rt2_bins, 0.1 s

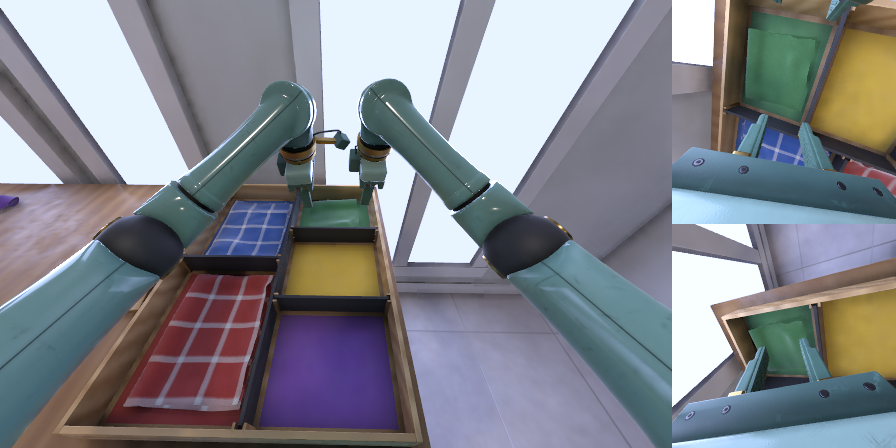R 677 -69 141, 28 3 -96, -96 2 -28, 44. L 667 66 140, 28 -4 -96, -96 0 -28, 44. Base. Head 0 42. Camera 220 0 447, 74 0 -67, 0 -100 0

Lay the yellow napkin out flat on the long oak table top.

0 119 120 134 126 138 128 152 115 134 134 129 136 128 153 128 128 128 128 128
